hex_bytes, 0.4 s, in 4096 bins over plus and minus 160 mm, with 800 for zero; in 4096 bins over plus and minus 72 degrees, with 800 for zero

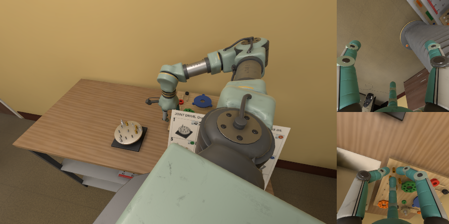R 2 554 464, -1 100 0, 37 0 93, 18, tips 0 -17 147, 15 9 147, -15 8 147. L -427 243 -158, 0 100 0, 53 0 85, 142, tips 0 82 147, 71 -41 147, -71 -41 147. Base. Head -58 48. Camera 672, 0 74 67, 100 0 0

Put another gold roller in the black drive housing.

53C91F9BE800800800DF28008008008008008008008008007FC8017FF800800800000800800800800800800800800800800800800800800
